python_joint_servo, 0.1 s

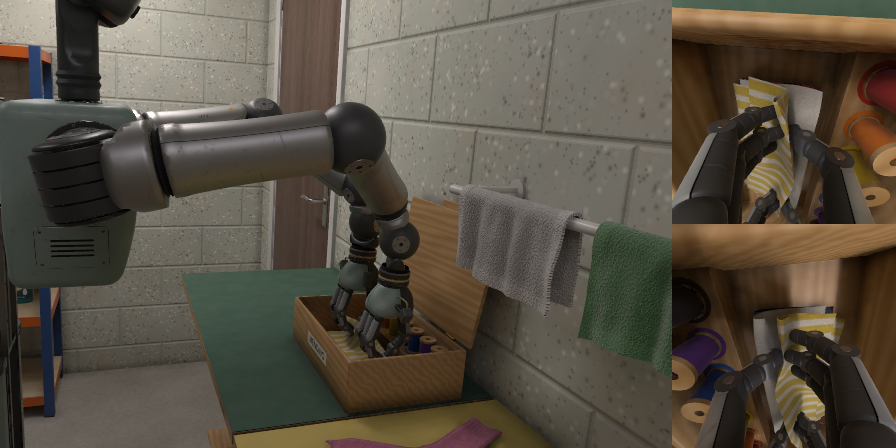R joints 104 8 -126 76 -58 24 -19, 594 -61 57, -4 4 -100, -100 3 4, 0, tips 0 -10 144, 23 15 147, 0 7 144, -23 15 147. L joints 104 11 -127 77 -58 26 -24, 593 93 56, -8 -4 -100, 100 -2 -8, 0, tips 0 12 145, 23 -15 146, 0 -6 144, -23 -14 147. Torso joints 726. Base. Camera 118 -1019 527, 35 92 -20, 94 -34 6
right.servo_j([1.811, 0.145, -2.198, 1.332, -1.018, 0.414, -0.325])
right.gripper.move(0.000)
right.move_thumb(0.000, -0.010, 0.144)
right.move_index(0.023, 0.015, 0.147)
right.move_middle(0.000, 0.007, 0.144)
right.move_ring(-0.023, 0.015, 0.147)
left.servo_j([1.819, 0.196, -2.225, 1.339, -1.020, 0.451, -0.425])
left.gripper.move(0.000)
left.move_thumb(0.000, 0.012, 0.145)
left.move_index(0.023, -0.015, 0.146)
left.move_middle(0.000, -0.006, 0.144)
left.move_ring(-0.023, -0.014, 0.147)
torso.move(0.726)
base.move(0.000, 0.000, 0.000)

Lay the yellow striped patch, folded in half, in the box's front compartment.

right.servo_j([1.809, 0.145, -2.200, 1.328, -1.016, 0.411, -0.328])
right.move_thumb(0.000, -0.006, 0.143)
right.move_middle(0.000, -0.001, 0.140)
right.move_ring(-0.023, 0.014, 0.147)
left.servo_j([1.818, 0.191, -2.227, 1.336, -1.020, 0.441, -0.423])
left.move_thumb(0.000, 0.006, 0.143)
left.move_index(0.023, -0.014, 0.147)
left.move_middle(0.000, 0.002, 0.140)
